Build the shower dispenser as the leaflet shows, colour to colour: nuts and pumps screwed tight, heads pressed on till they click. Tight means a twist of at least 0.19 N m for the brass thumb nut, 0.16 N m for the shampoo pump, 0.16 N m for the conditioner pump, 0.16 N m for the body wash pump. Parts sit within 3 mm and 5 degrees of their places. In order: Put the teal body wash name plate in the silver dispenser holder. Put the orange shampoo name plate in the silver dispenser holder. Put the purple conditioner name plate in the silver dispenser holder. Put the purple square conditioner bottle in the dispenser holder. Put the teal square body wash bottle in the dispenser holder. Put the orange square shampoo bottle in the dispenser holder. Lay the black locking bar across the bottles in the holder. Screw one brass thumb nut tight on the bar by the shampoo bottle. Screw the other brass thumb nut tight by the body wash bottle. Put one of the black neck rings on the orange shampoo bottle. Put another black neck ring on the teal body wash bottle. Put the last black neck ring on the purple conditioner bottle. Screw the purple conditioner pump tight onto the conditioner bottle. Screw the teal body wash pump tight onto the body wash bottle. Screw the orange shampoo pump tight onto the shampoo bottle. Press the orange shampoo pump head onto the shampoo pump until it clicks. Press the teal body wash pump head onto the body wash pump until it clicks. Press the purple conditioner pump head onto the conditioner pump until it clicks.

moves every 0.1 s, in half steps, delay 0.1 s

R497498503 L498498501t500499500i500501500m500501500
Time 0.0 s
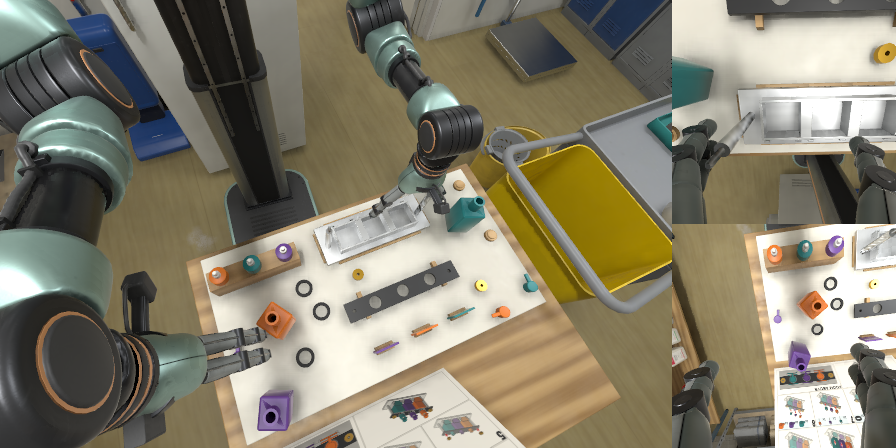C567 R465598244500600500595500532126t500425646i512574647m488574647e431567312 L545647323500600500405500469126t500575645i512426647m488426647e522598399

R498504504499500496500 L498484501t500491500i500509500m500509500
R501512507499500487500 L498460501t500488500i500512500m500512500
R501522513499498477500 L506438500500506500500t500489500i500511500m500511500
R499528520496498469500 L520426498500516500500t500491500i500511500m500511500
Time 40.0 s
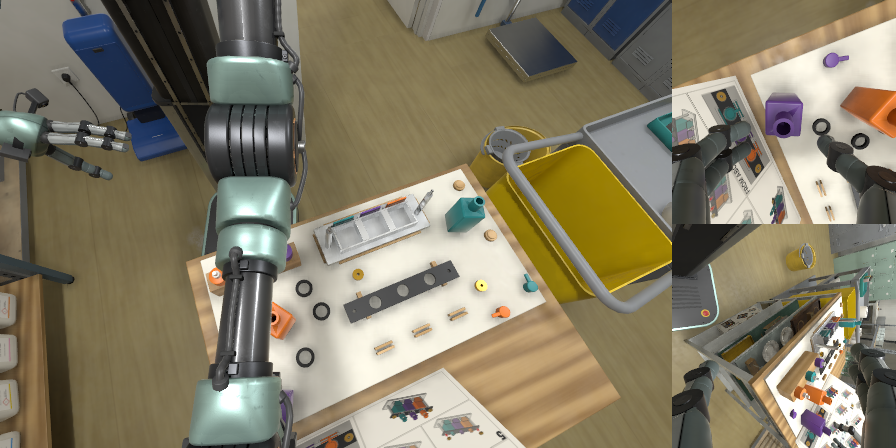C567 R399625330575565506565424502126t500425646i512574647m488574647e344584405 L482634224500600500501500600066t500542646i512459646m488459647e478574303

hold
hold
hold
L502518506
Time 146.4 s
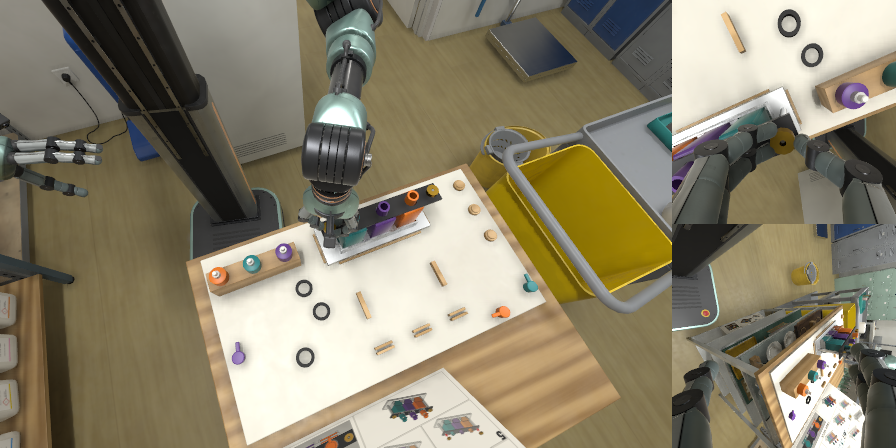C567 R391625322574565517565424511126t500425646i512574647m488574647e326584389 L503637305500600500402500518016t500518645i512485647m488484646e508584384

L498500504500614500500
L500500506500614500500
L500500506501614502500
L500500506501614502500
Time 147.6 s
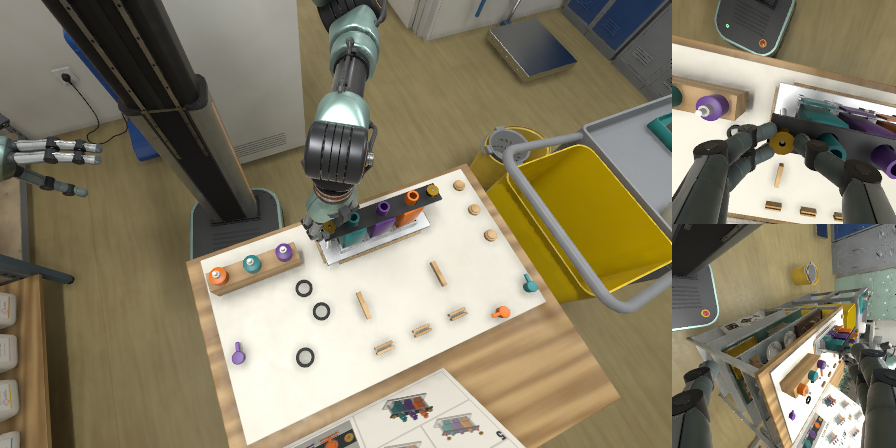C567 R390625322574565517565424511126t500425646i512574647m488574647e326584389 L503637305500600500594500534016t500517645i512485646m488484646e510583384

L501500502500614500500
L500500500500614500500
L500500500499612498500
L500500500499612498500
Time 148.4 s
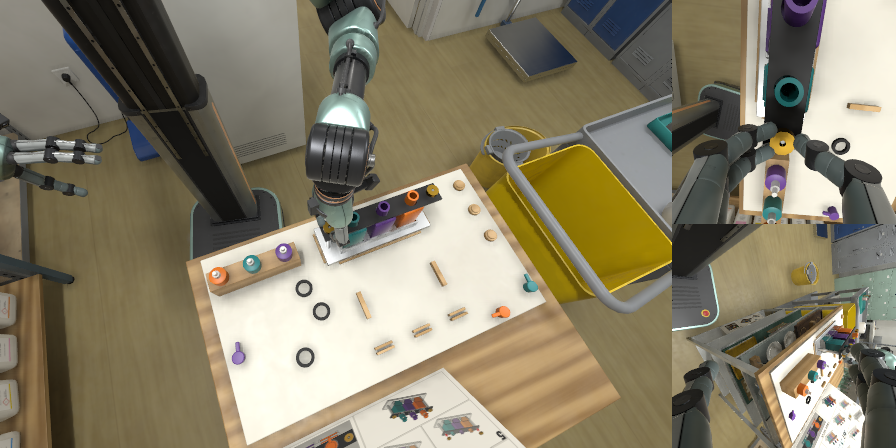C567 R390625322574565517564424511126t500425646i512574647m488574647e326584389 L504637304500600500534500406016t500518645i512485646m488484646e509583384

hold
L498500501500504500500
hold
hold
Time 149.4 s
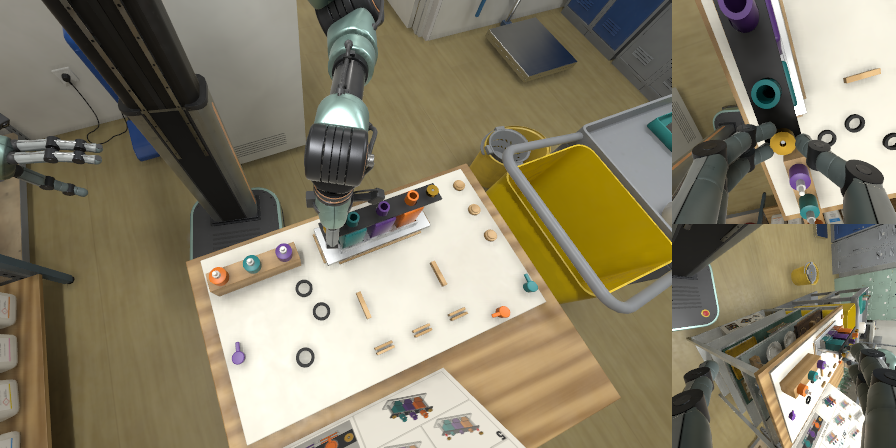C567 R390625323574565517565424511126t500425646i512574647m488574647e326584389 L503637304500600500512500401020t500520645i512483647m488482646e509583383

L501490502500392500500i500498500m500498500
L501492502500388500500i500498500m500499500
L500494503500386500500i500497500m500499500
L498496501500384500500
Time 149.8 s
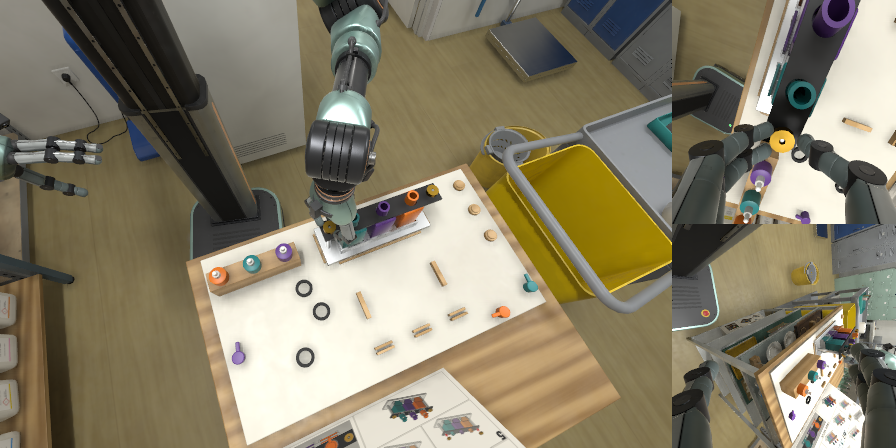C567 R391625322574565517565424511126t500425646i512574647m488574647e326584389 L504636305500600500571500430024t500522645i512481647m488480646e510582384

L498498501500384500500m500499501
L497500503500382500500t500501500
L498500504500384500500
L498498501500384500500m500499500
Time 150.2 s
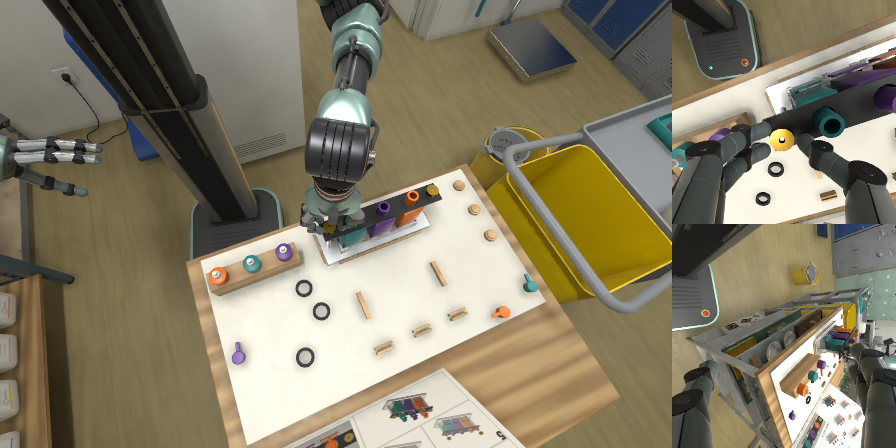C567 R390625322574565517565424511126t500425646i512574647m488574647e326584389 L504636305500600500598500520026t500522645i512479647m488479647e511582384

L498498501500384500500
L497498503500382500500
L497498503500384500500
L497498500500382500500
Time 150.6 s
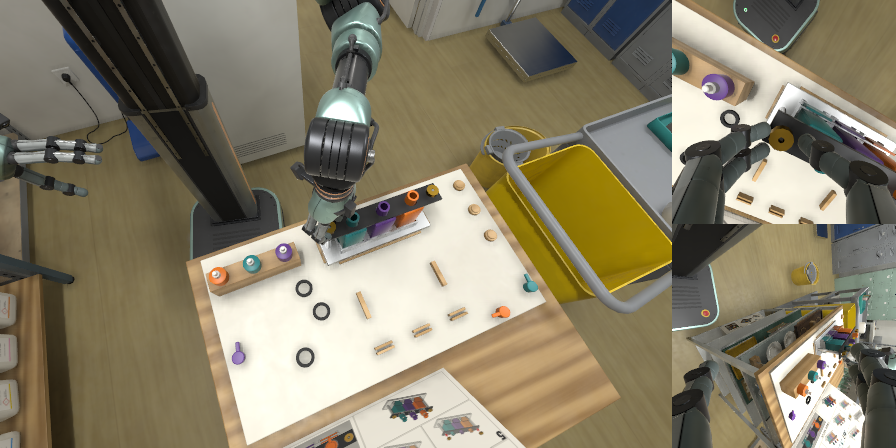C567 R390625322574565517565424511126t500425646i512574647m488574647e326584389 L503636305500600500548500588027t500523645i512479647m488478647e511582384

L497498500500384500500
L496498501500384500500
L496498501500382500500
L497500500500384500500
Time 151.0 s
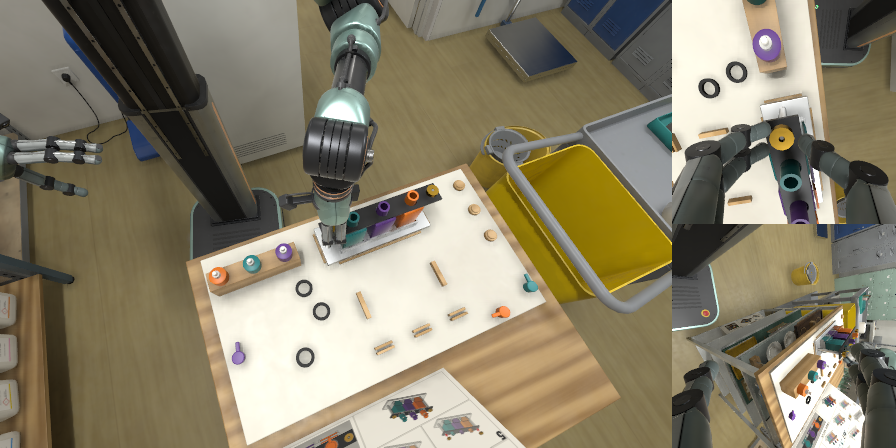C567 R390625322574565517565424511126t500425646i512574647m488574647e326584389 L503636305500600500465500594027t500523645i512479647m488478647e510582384

L499500498500384500500
L499498498500384500500
L497500500500382500500
L497502500500380500500
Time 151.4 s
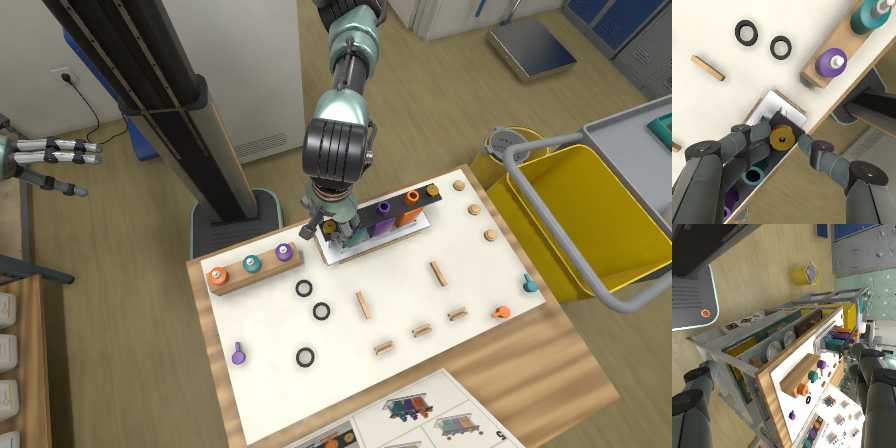C567 R390625322574565517565424511126t500425646i512574647m488574647e326584389 L503636305500600500411500545027t500523645i512479647m488478647e510583384

L500504500500384500500
L500504500500386500500
L500502500500424500500
L497500500500468500500
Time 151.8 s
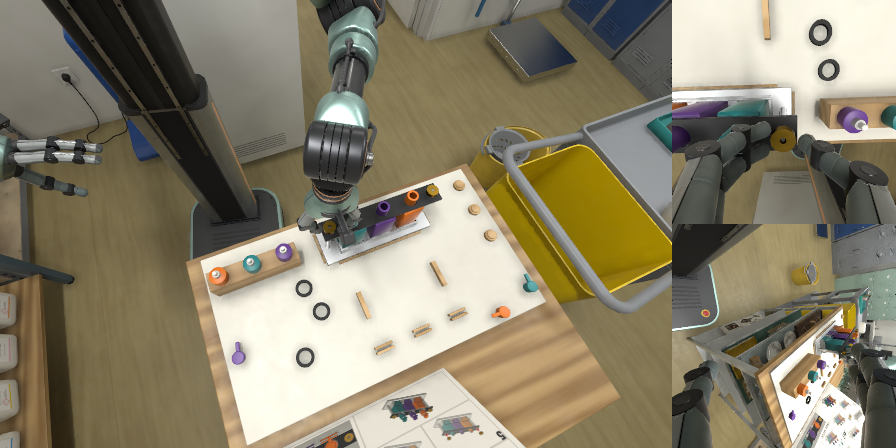C567 R390625322574565517565424511126t500425646i512574647m488574647e326584389 L503637305499600500411500454027t500523645i512479647m488478647e509583384

hold
L498498501i500499500
hold
Lt500498500i500502500m500503500
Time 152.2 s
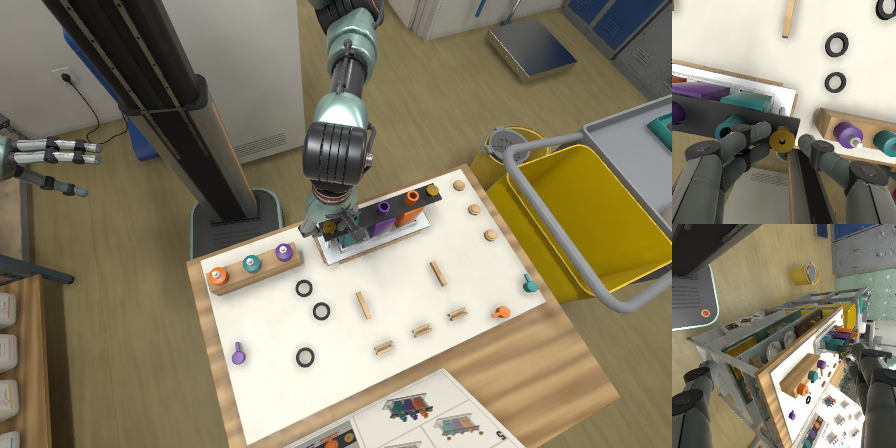C567 R390625322574565517565424511126t500425646i512574647m488574647e326584389 L503637305500600500415500448027t500523645i512479647m488478647e509583384

Lt500495500i500505500m500505500
L498498501500500497500
Lt500495500i500505500m500505500
L498498501500502500500t500501500i500505500m500505500
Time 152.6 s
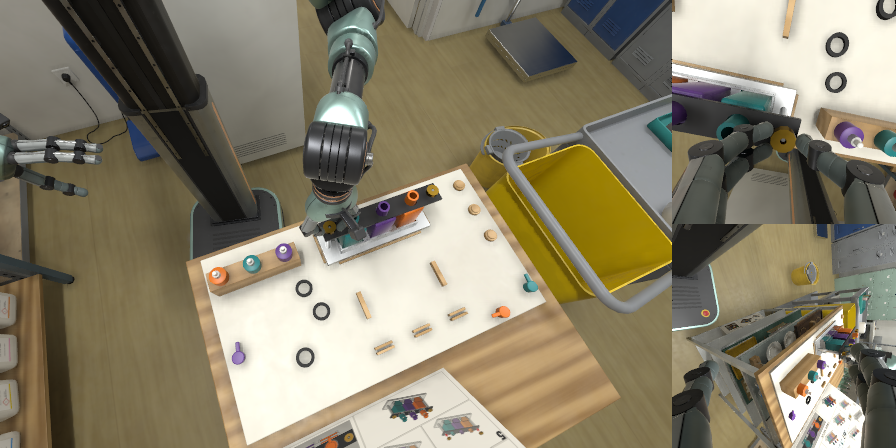C567 R391625322574565517565424511126t500425646i512574647m488574647e326584389 L503637305500600500415500448020t500519646i512482647m488482647e508584384

L498498501500538500500i500500499m500505500
L500500503500584500500t500496499i500503499m500502499
L497500503500612500500t500490497i500505498m500503498
L498498501500616500500t500486495i500510497m500505497
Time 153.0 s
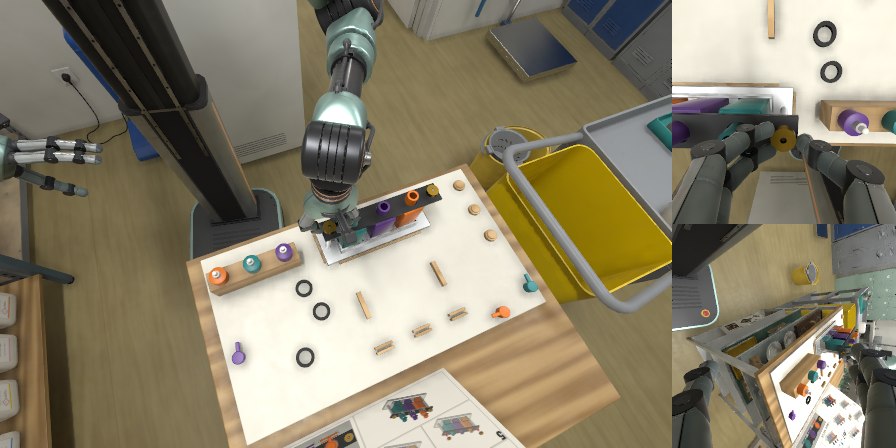C567 R391625323574565517565424511126t500425646i512574647m488574647e326584389 L503637305500600500401500485019t500520646i512482647m488486647e509584384

L498498501500618500500
L498498501500618500500t500489496i500511496m500506498
L498498501500620500500t500491497i500510497
L498498501500620500500t500490496i500511496
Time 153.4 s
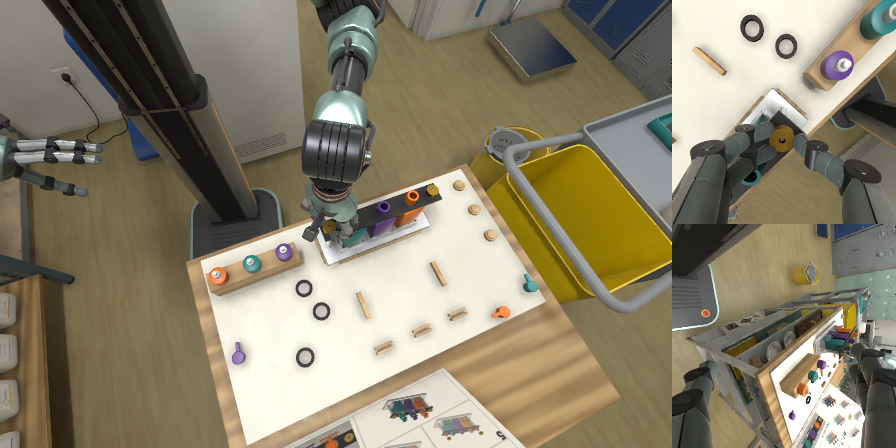C567 R391625322574565517565424511126t500425646i512574647m488574647e326584389 L503637305500600500425501566016t500517645i512482647m488485646e509583384

L498498501500618500500
L498498501500618500500
L498498501501618502500
L498498501500618500500
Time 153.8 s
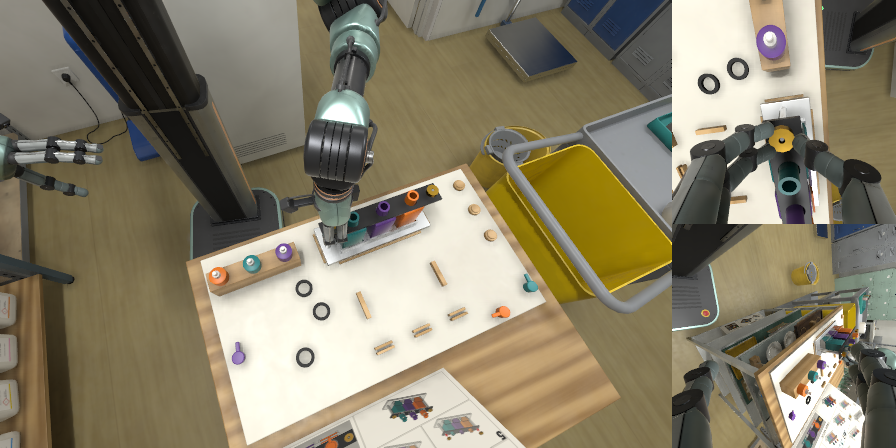C567 R391625322574565517565424511126t500425646i512574647m488574647e326584389 L504637305500600499502501600016t500517645i512482647m488485646e510582384

L497498503500616500500
L497498503500616500500
L497498503502618499500
L497498503502618499500
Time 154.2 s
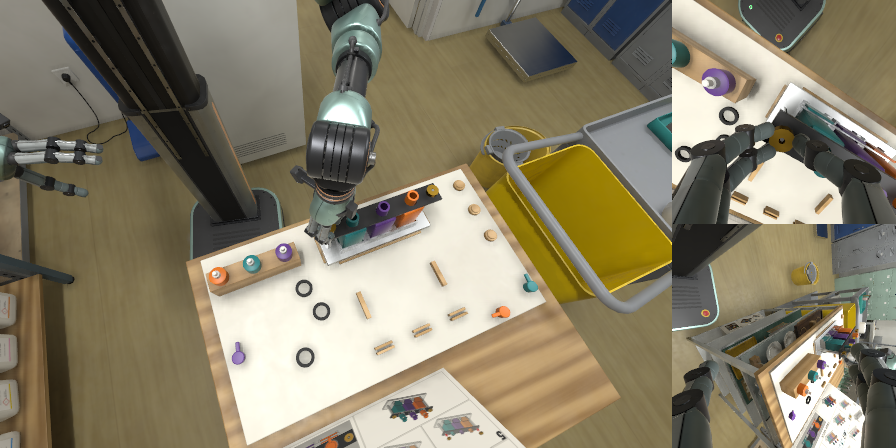C567 R391625322574565517565424510126t500425646i512574647m488574647e326584389 L504637305499600499577501563016t500517645i512483647m488485646e510582384

L497498503500616500500
L498498504500612500500
L498498504500614500500
L498498504502614499500
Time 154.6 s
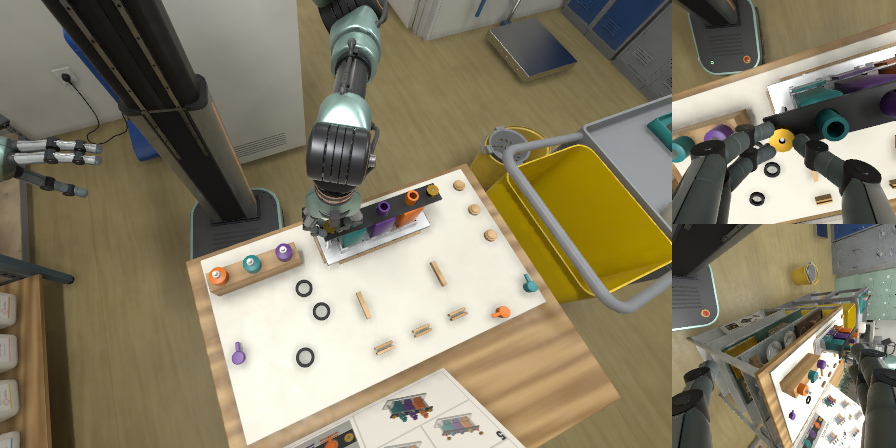C567 R391625322574565517565424510126t500425646i512574647m488574647e326584389 L504637304499600500600501494016t500517645i512483647m488485646e510583384

L498498504502612499500
L498498504500616500500
L500498506500618500500
L501498504499616498500
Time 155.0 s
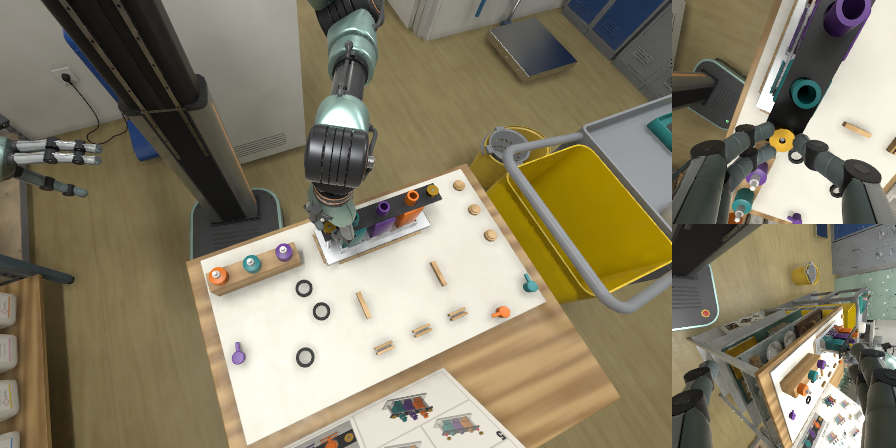C567 R390625322574565517565424510126t500425646i512574647m488574647e326584389 L503637304499600500553501415016t500517645i512483646m488485646e509584383

L501498504500588497500
L501498504502542499500
L503498503500510500500
hold
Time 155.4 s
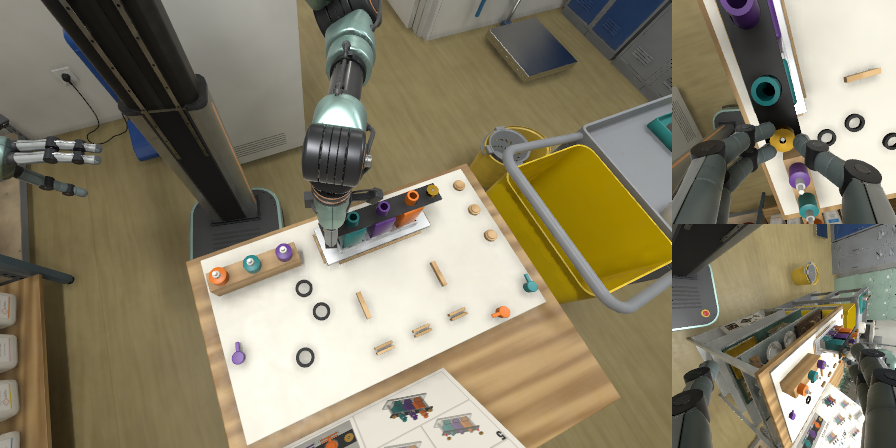C567 R390625322574565517564424510126t500425646i512574647m488574647e326584389 L503637304500600501505501400016t500518645i512483646m488486646e509584383

hold
Lt500490497i500509497m500505498
Lt500495499i500504499m500502500
Lt500501500i500499500m500499500
Lt500502500i500498500m500498500
L503498503502490499500t500503500i500497500m500497500
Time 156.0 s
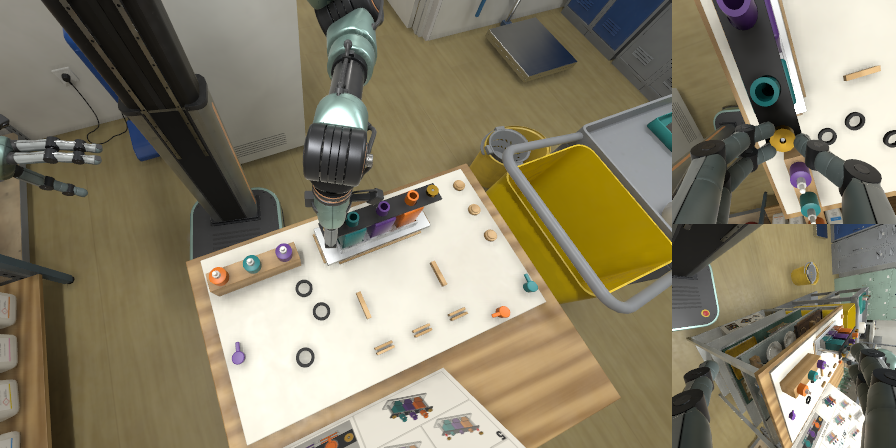C567 R390625322574565517564424511126t500425646i512574647m488574647e326584389 L503637304500600500505500400018t500519646i512482647m488485646e509584383

L503496503502452499500i500497500m500497500
L501492502500412500500
L501492502500392500500t500501499
L501494502500390500500m500497500
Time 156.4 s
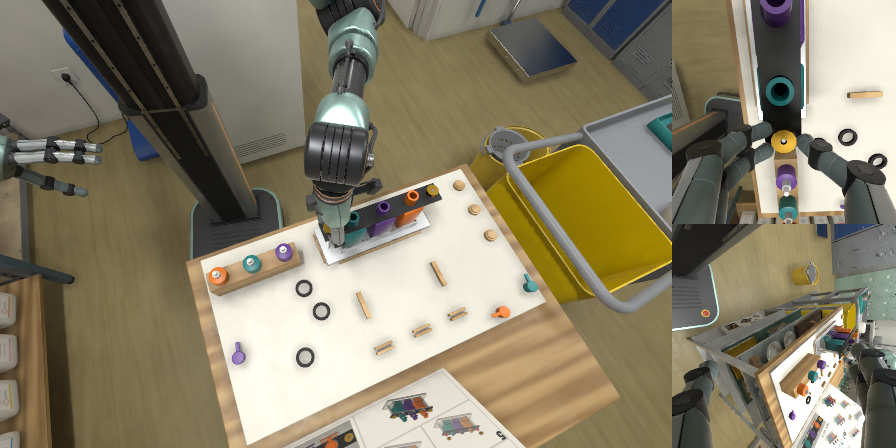C567 R391625322574565517565424511126t500425646i512574647m488574647e326584389 L504636305500600500546500411024t500521646i512479647m488482646e510583383

L500496503500384500500
L498498501500382500500
L498498501500382500500
L498498501500382500500t500500501m500499500
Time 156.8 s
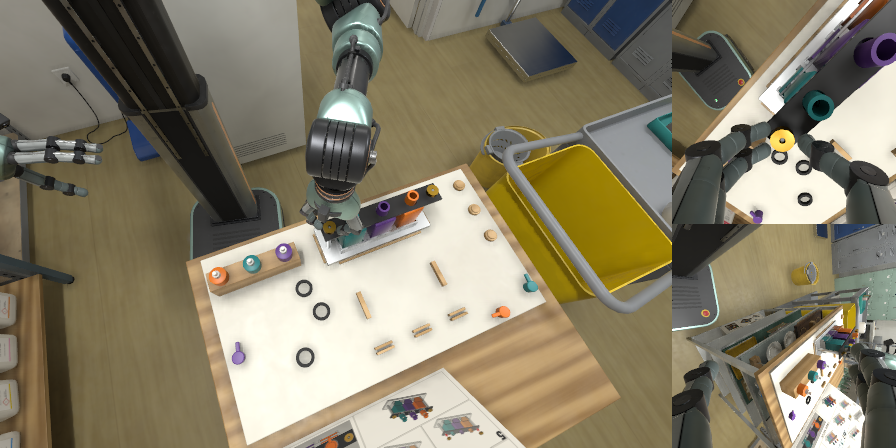C567 R391625322574565517565424511126t500425646i512574647m488574647e326584389 L504636305499600500597500477026t500522645i512479647m488479646e511582384

L498498504500384500500
L498498504500382500500
L497498503500382500500
L497498500500384500500
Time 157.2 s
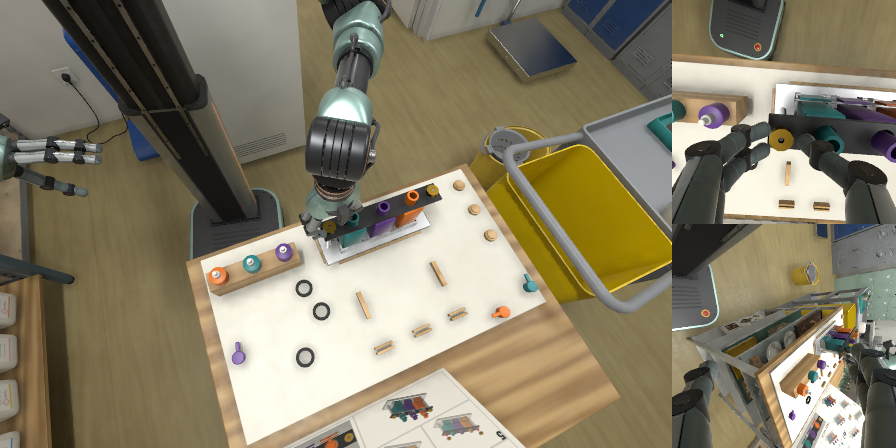C567 R391625322574565517565424511126t500425646i512574647m488574647e326584389 L504636305500600500581500558027t500522646i512479647m488479647e511581384

L497498500500380500500
L496498501500382500500
L497500503500384500500
L497500503500382500500
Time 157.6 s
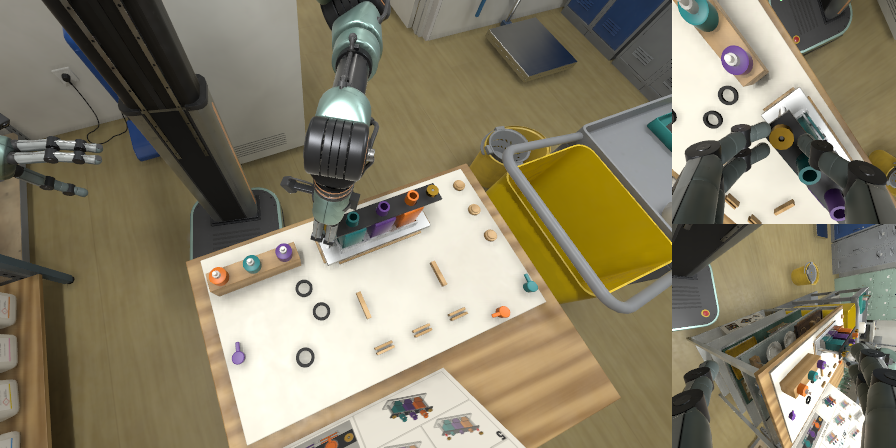C567 R390625322574565517565424511126t500425646i512574647m488574647e326584389 L503636305500600500508500600027t500522646i512479647m488479647e511582385

L497498500500382500500
L497498500500382500500
L499498498500382500500
L499498498500382500500
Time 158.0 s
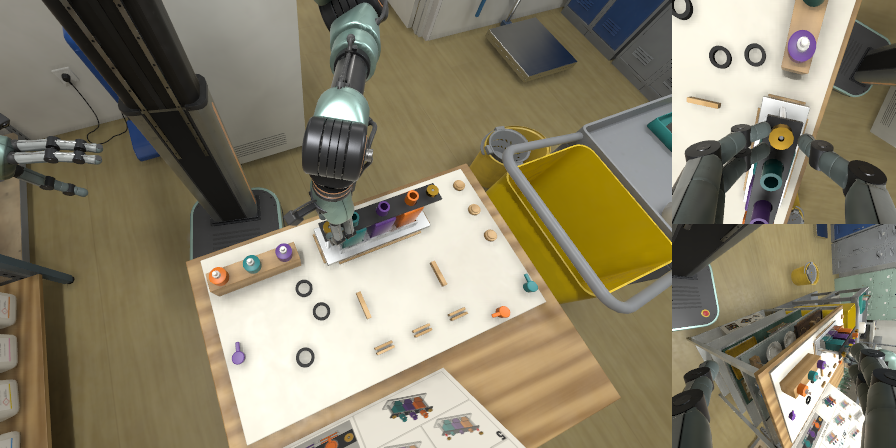C567 R390625322574565517565424511126t500425646i512574647m488574647e326584389 L503636305500600500429500571027t500522646i512479647m488479647e510582384

L499500498500382500500
L497502500500384500500
L497502500500382500500
L499504498500384500500
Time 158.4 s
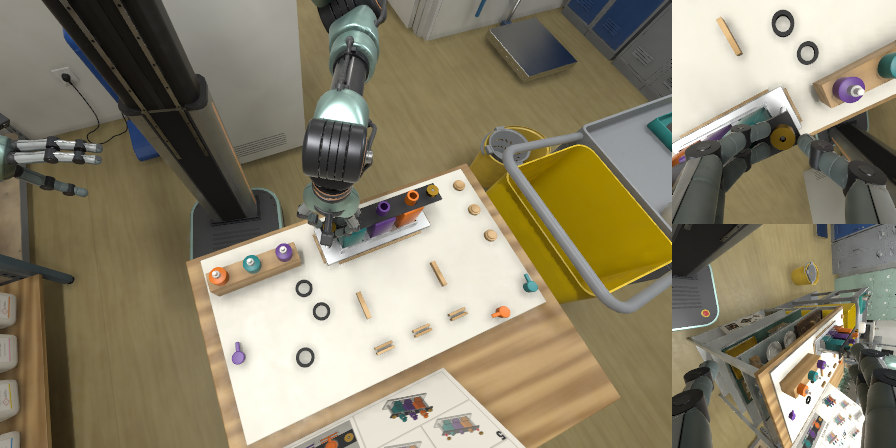C567 R390625322574565517565424511126t500425646i512574647m488574647e326584389 L503636305500600500400500492027t500522646i512479647m488479647e509583384

L500504500500420500500
L498500501500468500500
hold
hold
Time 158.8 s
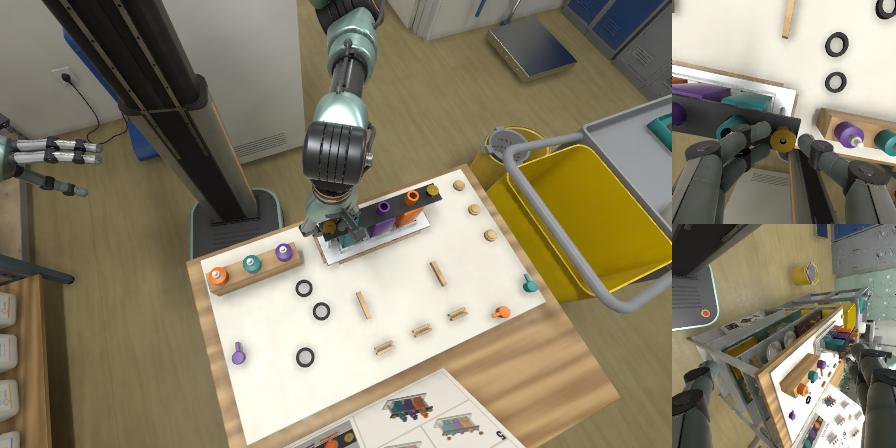C567 R390625322574565517565424511126t500425646i512574647m488574647e326584389 L503637305500600500415500448026t500522646i512479647m488479647e509583384

hold
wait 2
L497500500
hold
L497498500
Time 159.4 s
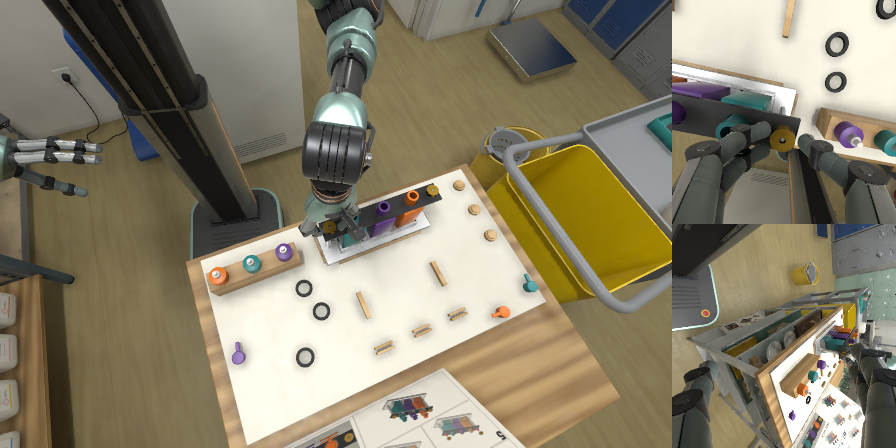C567 R390625322574565517565424511126t500425646i512574647m488574647e326584389 L503637305500600500415500448026t500522646i512479647m488479647e508584384

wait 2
L500498500t500494500i500505500m500505500
hold
Lt500494500i500505500
L498498501499506498500t500499500i500501500m500505500
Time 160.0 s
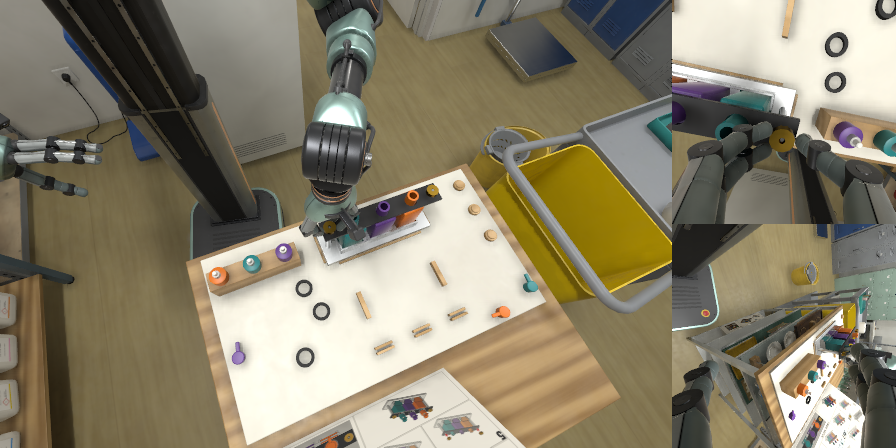C567 R390625322574565517565424511126t500425646i512574647m488574647e326584389 L503637305500600500415500448020t500519646i512481647m488481647e508584383

L500498503499546498500t500496498i500503499m500502499
L500498503500592500500t500492497i500506498m500505498
L498498501500612500500t500488495i500509497m500506497
L498498501500614500500t500488495m500507498
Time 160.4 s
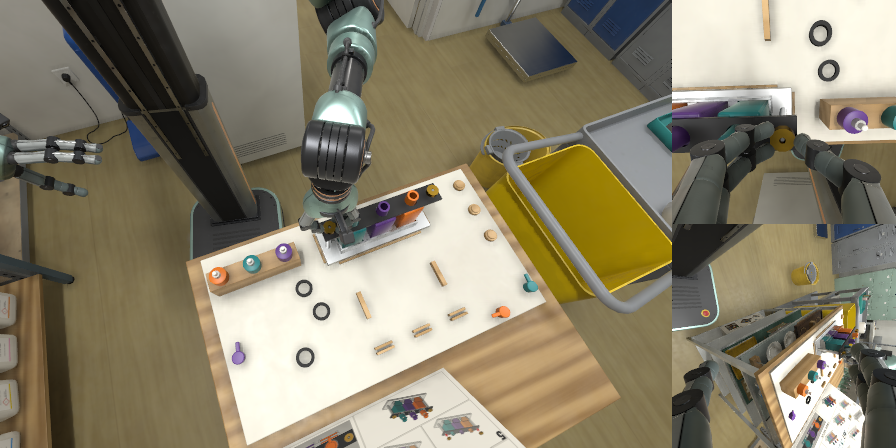C567 R390625322574565517565424511126t500425646i512574647m488574647e326584389 L503637305500600500401500490018t500518646i512482647m488483646e509583384

L500498503500618500500i500509497m500507498
L500498503500616500500
L500498503500616500500t500489496
L501498502500618500500
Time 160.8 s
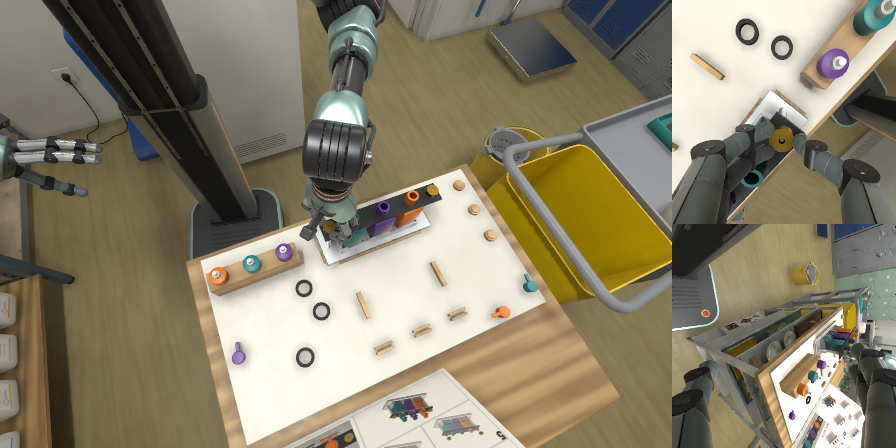C567 R390625322574565517565424511126t500425646i512574647m488574647e326584389 L503637305500600500421500561017t500517645i512483647m488483646e509583384

L501498502500618500500
L500498500500616500500
L500498500500618500500
L500498500500616500500
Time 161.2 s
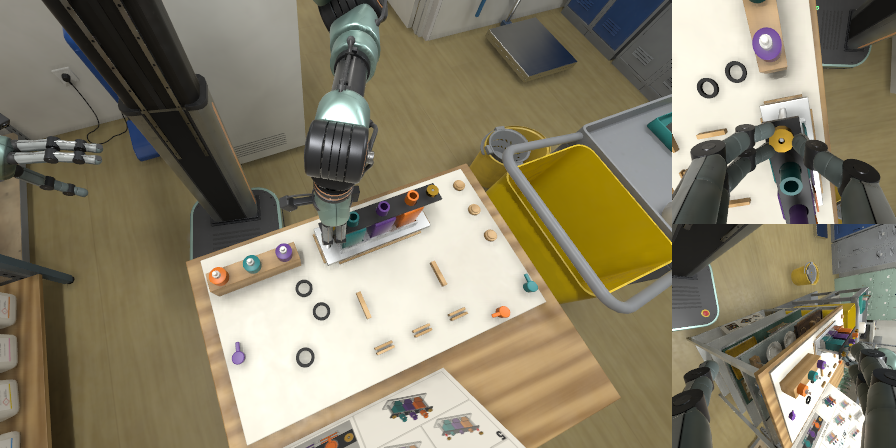C567 R391625322574565517565424511126t500425646i512574647m488574647e326584389 L503637305500600500506500600016t500517645i512483647m488483646e510583384

L500498500500620500500
L498498501500620500500
L498498501500616500500
L497498500500614500500
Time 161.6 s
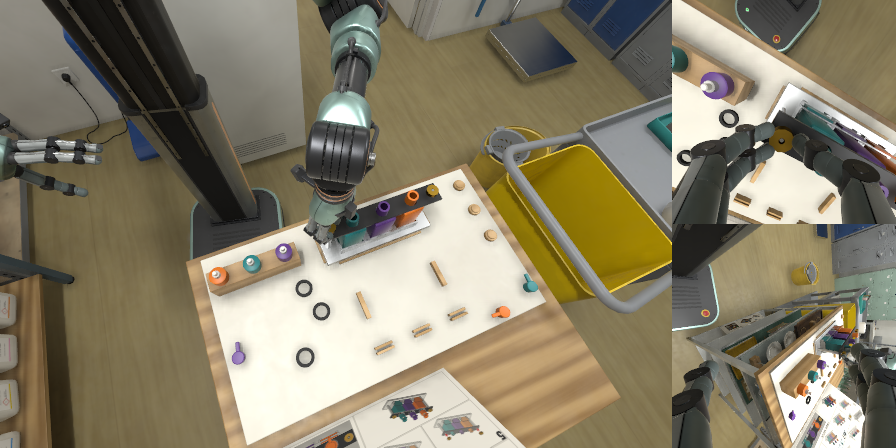C567 R391625322574565517565424511126t500425646i512574647m488574647e326584389 L504637305500600500580500560016t500517645i512483647m488483646e510583384

L497498500500612500500
L498498501500610500500
L497498500500612500500
L497498500500612500500
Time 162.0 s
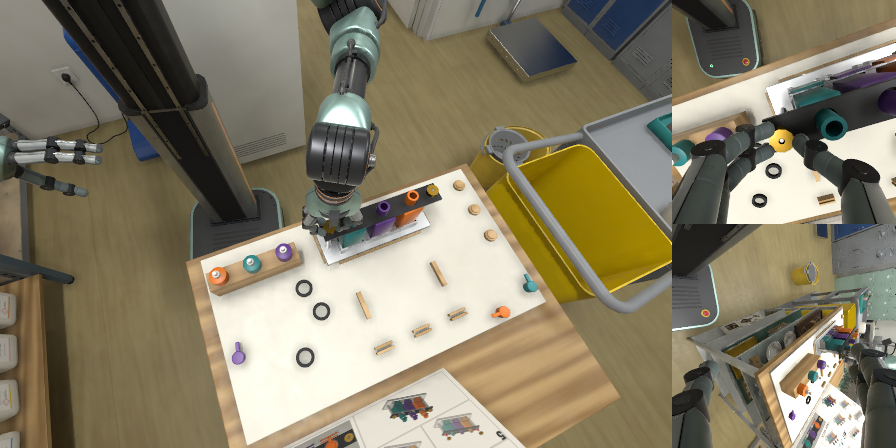C567 R391625322574565517565424511126t500425646i512574647m488574647e326584389 L504637305500600500598500482016t500517645i512483647m488483646e509583383

L497498503500614500500
L497498503500616500500
L497498503500618500500
L497498503500616500500
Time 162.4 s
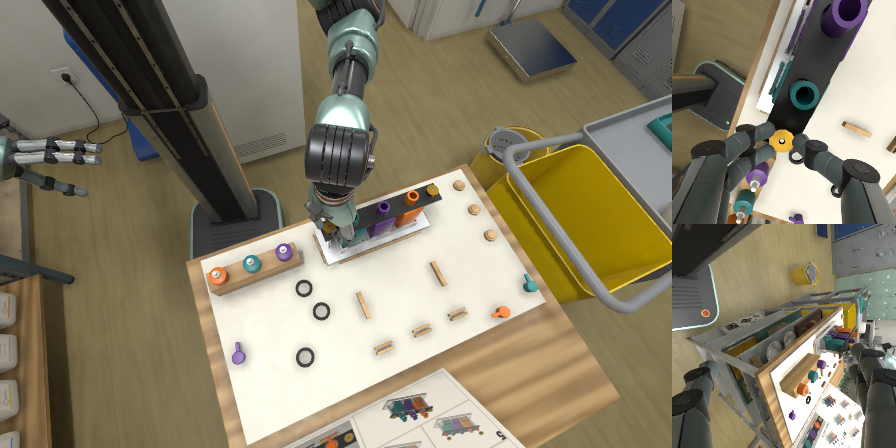C567 R391625322574565517565424510126t500425646i512574647m488574647e326584389 L503637304500600501560501420016t500517645i512483647m488484646e509584383

L497498503499584498500
L498498501499536498500
hold
L500498503
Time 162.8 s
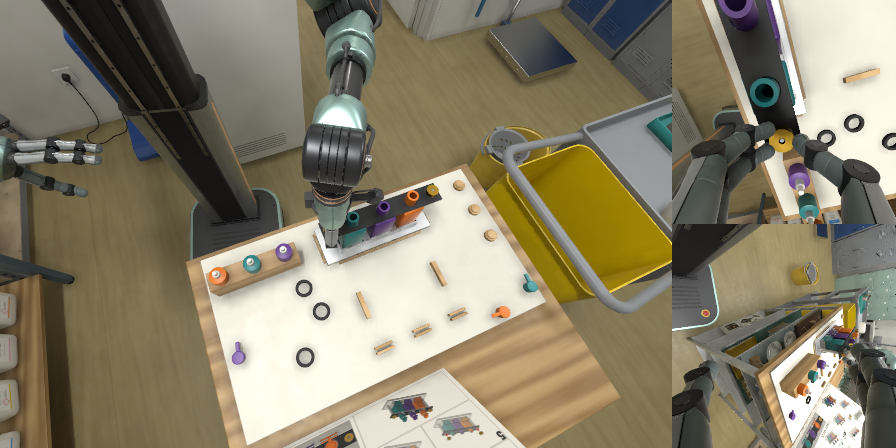C567 R390625322574565517565424511126t500425646i512574647m488574647e326584389 L503637304501600500505500400016t500517645i512483647m488484646e508584383

Lt500490496i500508497
Lt500496499i500504499m500503499
L500498503500498500500t500501500i500499500m500499500
Lt500502500i500498500m500498500
L498498501500498500500t500502500i500497500m500497500
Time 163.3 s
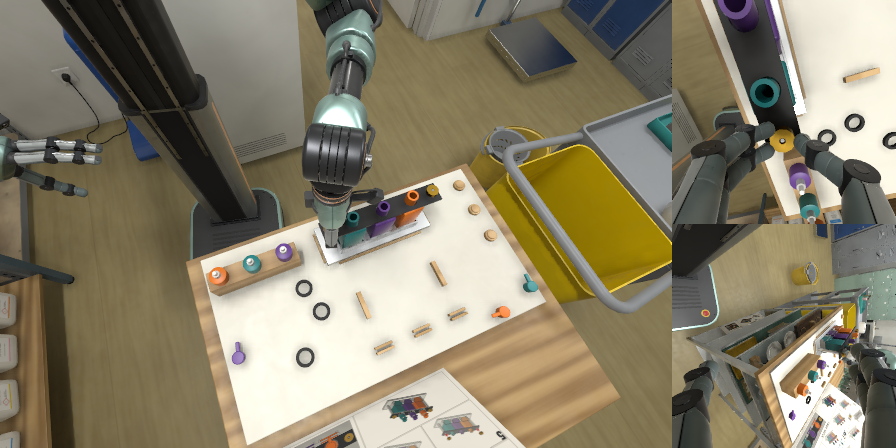C567 R390625322574565517565424511126t500425646i512574647m488574647e326584389 L503637304500600500506500400020t500519646i512482647m488483647e508584383

L500496500500466500500t500503500i500496500m500496500
L500494500500422500500
L501492502500396500500
L500492503500390500500
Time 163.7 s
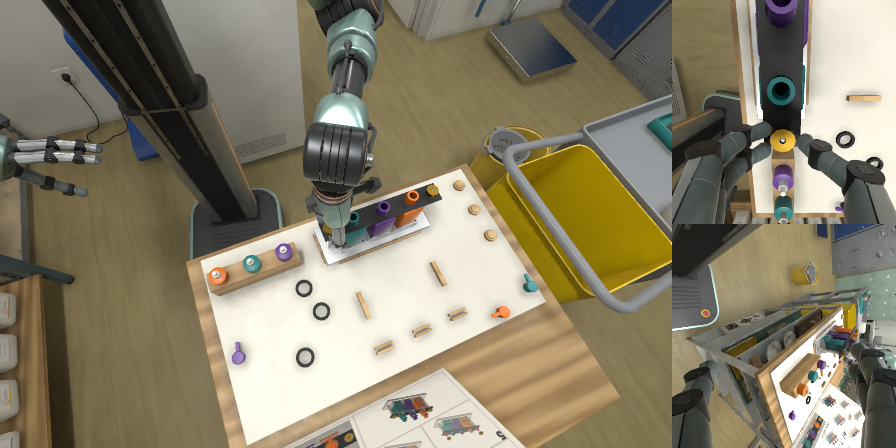C567 R390625322574565517565424511126t500425646i512574647m488574647e326584389 L504636304500600501550500413026t500522646i512479647m488479647e509583383

L500496503500386500500
L498498501500386500500
L498498501500384500500
L500498503500382500500
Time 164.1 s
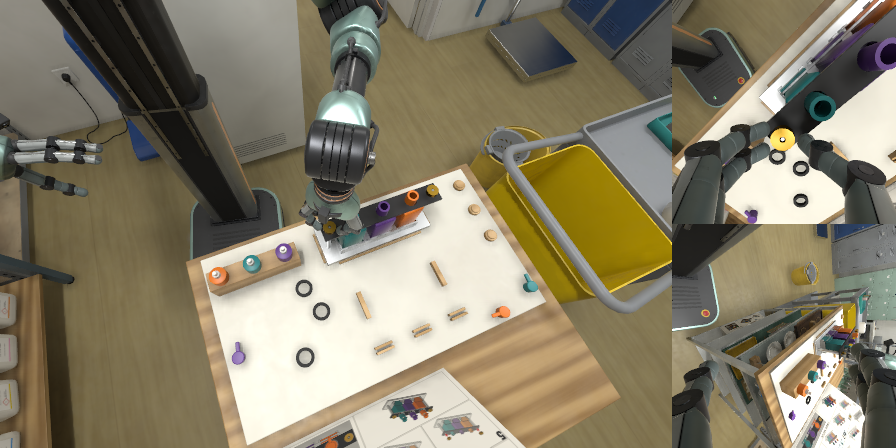C567 R391625322574565517565424511126t500425646i512574647m488574647e326584389 L504636305500600500598500481027t500522646i512478647m488479647e510583383

L500498503500382500500
L498498504500382500500
L497498503500384500500
L497500503500384500500
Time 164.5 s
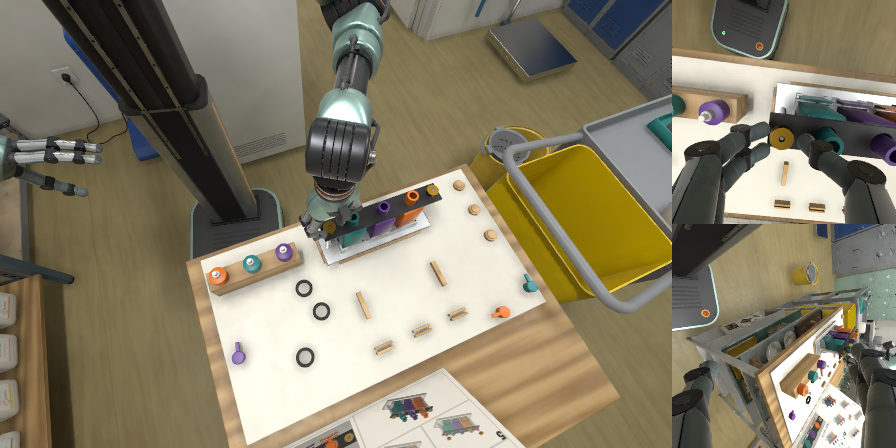C567 R391625322574565517565424511126t500425646i512574647m488574647e326584389 L504636305500600500579500562027t500522646i512478647m488479647e511582384

L496500501500380500500
L496498501500384500500
L497498500500384500500
L498498501500382500500
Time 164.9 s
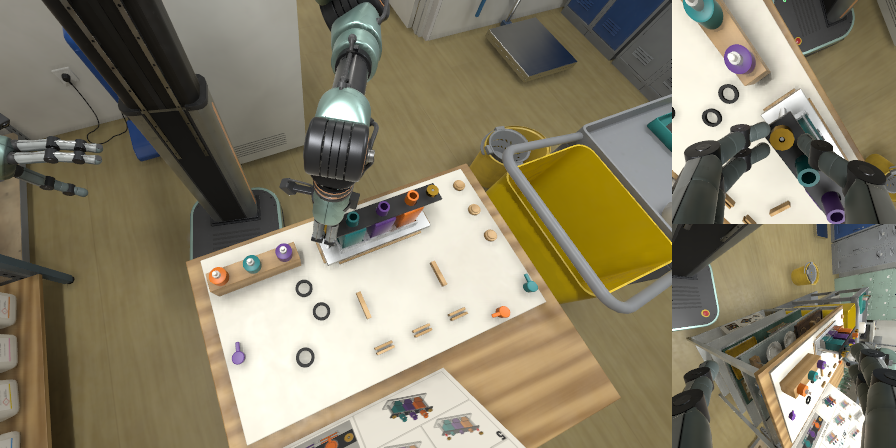C567 R390625322574565517565424511126t500425646i512574647m488574647e326584389 L503636305500600500503500600027t500522646i512478647m488479647e511582384

L497498500500384500500
L497498500500382500500
L497498500500382500500
L497498500500384500500
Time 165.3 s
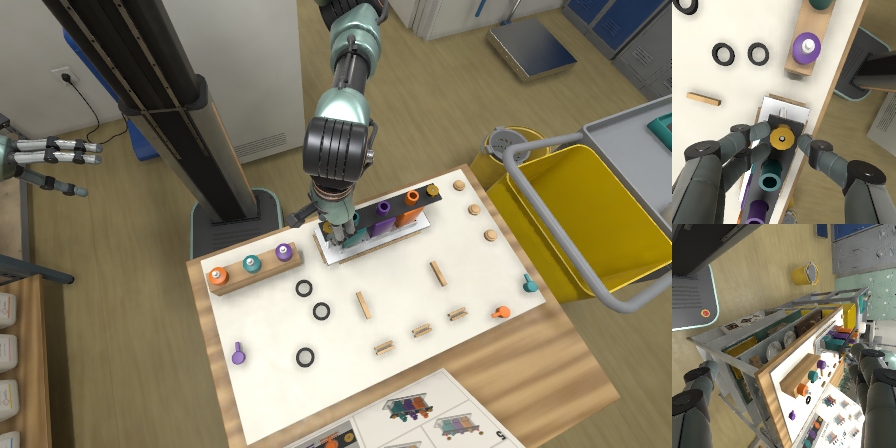C567 R390625322574565517565424511126t500425646i512574647m488574647e326584389 L503636305500600500425500566027t500522646i512478647m488479647e510582384

L497500500500384500500
L499500498500384500500
L499502498500384500500
L499504498502382499500
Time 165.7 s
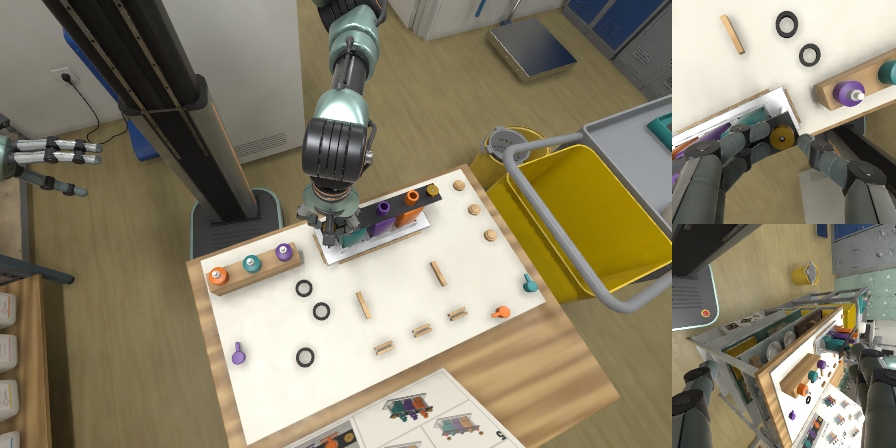C567 R390625322574565517565424511126t500425646i512574647m488574647e326584389 L503636305500600500401500487027t500522646i512478647m488479647e509583384

L498504501502406499500
L498502501500454500500
hold
hold
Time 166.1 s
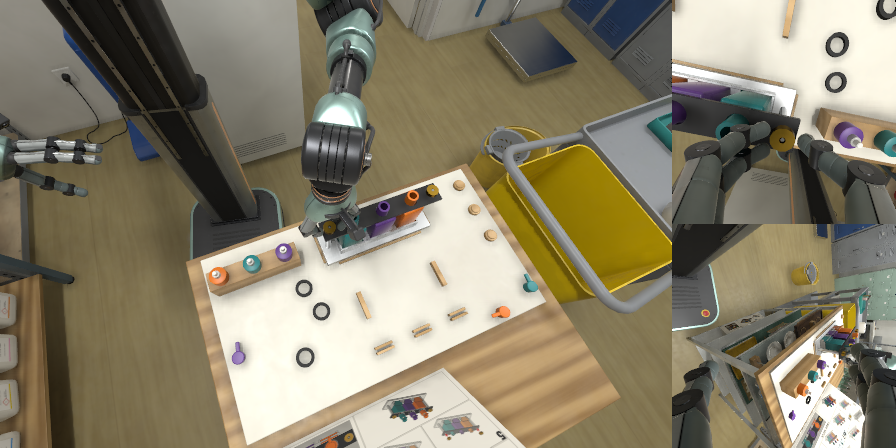C567 R390625322574565517565424511126t500425646i512574647m488574647e326584389 L503637305500600500415500447027t500522646i512478647m488479647e508584384

Lt500495500i500505500m500504500
Lt500494500m500505500
Lt500494500i500505500m500505500
L498496501500506500500t500499500i500506500m500505500
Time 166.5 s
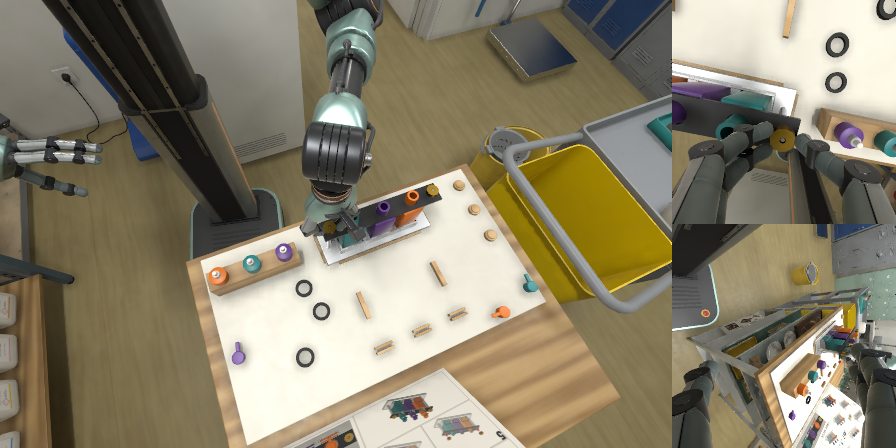C567 R390625322574565517565424511126t500425646i512574647m488574647e326584389 L503637305500600500415500447019t500519646i512482647m488482647e508584384

L498498501500546500500t500500499i500501500m500505500
L500498503500592500500t500495498i500503499m500502499
L497498503500612500500t500489496i500506497m500504498
L498498501500616500500t500485495i500509496m500506497
